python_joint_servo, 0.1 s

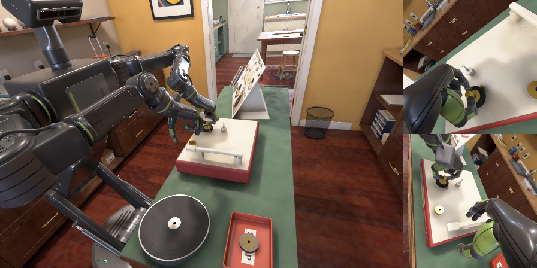R joints 94 31 -85 114 -105 64 -143, 432 12 1016, 0 0 -100, 64 77 0, 60, tips 14 10 124, 24 84 125, 6 84 125, -10 40 66, -21 39 60. L joints 93 58 -99 131 49 -82 87, 436 214 934, 0 3 -100, -99 -17 0, 4, tips 18 -33 106, 19 -60 108, 6 -44 65, -10 -42 58, -22 -41 52. Torso joints 402. Base. Camera 691 -486 1377, -32 77 -55, 94 32 -9
right.servo_j([1.648, 0.544, -1.482, 1.986, -1.825, 1.124, -2.501])
right.gripper.move(0.060)
right.move_thumb(0.014, 0.010, 0.124)
right.move_index(0.024, 0.084, 0.125)
right.move_middle(0.006, 0.084, 0.125)
right.move_ring(-0.010, 0.040, 0.066)
right.move_little(-0.021, 0.039, 0.060)
left.servo_j([1.615, 1.004, -1.736, 2.284, 0.850, -1.439, 1.524])
left.gripper.move(0.004)
left.move_thumb(0.018, -0.033, 0.106)
left.move_index(0.019, -0.060, 0.108)
left.move_middle(0.006, -0.044, 0.065)
left.move_ring(-0.010, -0.042, 0.058)
left.move_little(-0.022, -0.041, 0.052)
torso.move(0.402)
base.move(0.000, 0.000, 0.000)

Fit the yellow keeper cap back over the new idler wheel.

right.move_thumb(0.015, 0.010, 0.124)
left.servo_j([1.620, 0.955, -1.750, 2.272, 0.844, -1.504, 1.522])
left.gripper.move(0.000)
left.move_thumb(0.018, -0.036, 0.104)
left.move_index(0.019, -0.055, 0.106)
left.move_little(-0.021, -0.041, 0.052)
